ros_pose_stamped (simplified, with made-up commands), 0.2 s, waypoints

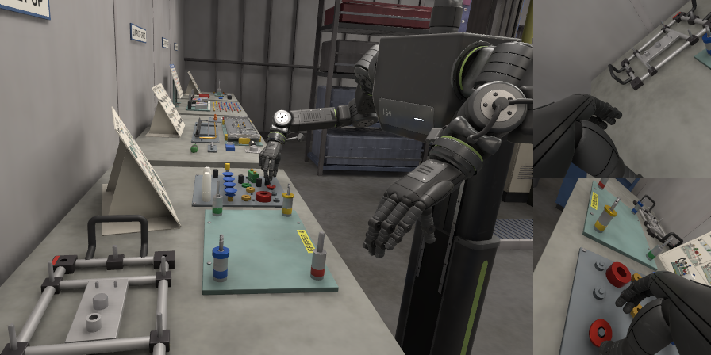R 264 -455 908, 1 3 -100, 67 74 3, 42, tips 13 12 104, 20 67 105, 5 67 105, -8 34 56, -18 33 50. L 397 364 1061, 0 0 -100, -100 0 0, 81, tips 13 10 103, 18 -89 104, 3 -90 105, -11 -90 102, -24 -88 86. Base. Camera 753 758 1283, -35 -90 -28, -94 34 6
right_pose: {position: {x: 0.2644, y: -0.4548, z: 0.9081}, orientation: {x: 0.359, y: 0.933, z: 0.017, w: 0.000}}
right_gripper: {position: 0.0425}
right_thumb: {thumb_x: 0.0127, thumb_y: 0.0118, thumb_z: 0.1043}
right_index: {index_x: 0.0195, index_y: 0.0668, index_z: 0.1054}
right_middle: {middle_x: 0.0054, middle_y: 0.0670, middle_z: 0.1049}
right_ring: {ring_x: -0.0084, ring_y: 0.0337, ring_z: 0.0555}
right_little: {little_x: -0.0175, little_y: 0.0326, little_z: 0.0500}
left_pose: {position: {x: 0.3974, y: 0.3645, z: 1.0610}, orientation: {x: 0.707, y: -0.707, z: -0.001, w: 0.000}}
left_gripper: {position: 0.0806}
left_thumb: {thumb_x: 0.0127, thumb_y: 0.0104, thumb_z: 0.1033}
left_index: {index_x: 0.0177, index_y: -0.0890, index_z: 0.1043}
left_middle: {middle_x: 0.0033, middle_y: -0.0895, middle_z: 0.1053}
left_ring: {ring_x: -0.0105, ring_y: -0.0901, ring_z: 0.1021}
left_little: {little_x: -0.0236, little_y: -0.0879, little_z: 0.0857}
base: {forward: 0.0000, left: 0.0000, turn_left: 0.000}

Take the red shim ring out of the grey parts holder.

right_pose: {position: {x: 0.2642, y: -0.4568, z: 0.9017}, orientation: {x: 0.360, y: 0.933, z: 0.014, w: 0.003}}
right_gripper: {position: 0.0424}
right_thumb: {thumb_x: 0.0127, thumb_y: 0.0125, thumb_z: 0.1044}
right_index: {index_x: 0.0195, index_y: 0.0663, index_z: 0.1050}
right_middle: {middle_x: 0.0054, middle_y: 0.0665, middle_z: 0.1046}
right_ring: {ring_x: -0.0083, ring_y: 0.0338, ring_z: 0.0550}
right_little: {little_x: -0.0179, little_y: 0.0331, little_z: 0.0497}
left_pose: {position: {x: 0.3976, y: 0.3650, z: 1.0606}, orientation: {x: 0.707, y: -0.707, z: -0.001, w: 0.000}}
base: {forward: 0.0002, left: 0.0001, turn_left: 0.001}
